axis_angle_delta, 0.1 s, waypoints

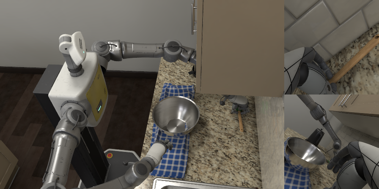R 476 -232 219, 20 43 -88, 36 80 47, 42, tips 14 22 134, 25 79 136, 6 80 135, -12 80 131. L 850 180 22, 0 0 -100, -100 2 0, 2, tips 18 -38 122, 18 -66 123, 7 -47 73, -10 -44 65. Camera 660 -923 1409, -21 64 -74, 98 18 -13

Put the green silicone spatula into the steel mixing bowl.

right position: -0.1 0.0 0.0; gripper: 4.2; thumb: 0.0 0.0 0.0; index: 0.0 -0.1 0.0; middle: 0.1 0.0 0.0; ring: 0.0 0.0 0.0
left position: -0.8 -0.1 3.9; rotation: -0.59 0.80 -0.05 0.4; gripper: 0.1; thumb: 0.0 -0.7 -0.2; index: 0.1 0.7 -0.2; middle: 0.0 0.0 -0.4; ring: 0.0 -0.1 -0.3
